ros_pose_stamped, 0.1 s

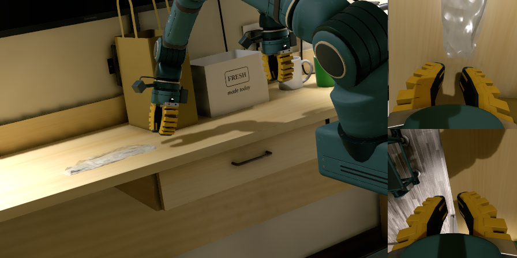R 560 -30 122, 0 0 -100, 100 0 0, 18. L 662 273 42, 0 29 -96, 100 0 0, 25. Camera -754 952 444, 85 -46 -26, -50 -85 -14
right_pose: {position: {x: 0.5598, y: -0.0299, z: 0.1216}, orientation: {x: 0.707, y: 0.707, z: 0.000, w: 0.000}}
right_gripper: {position: 0.0177}
left_pose: {position: {x: 0.6616, y: 0.2729, z: 0.0420}, orientation: {x: -0.699, y: -0.700, z: -0.104, w: 0.103}}
left_gripper: {position: 0.0249}

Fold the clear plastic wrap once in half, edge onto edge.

right_pose: {position: {x: 0.5598, y: -0.0301, z: 0.1216}, orientation: {x: 0.707, y: 0.707, z: 0.000, w: 0.001}}
right_gripper: {position: 0.0160}
left_pose: {position: {x: 0.6649, y: 0.2938, z: 0.0480}, orientation: {x: -0.705, y: -0.705, z: -0.055, w: 0.054}}
left_gripper: {position: 0.0231}
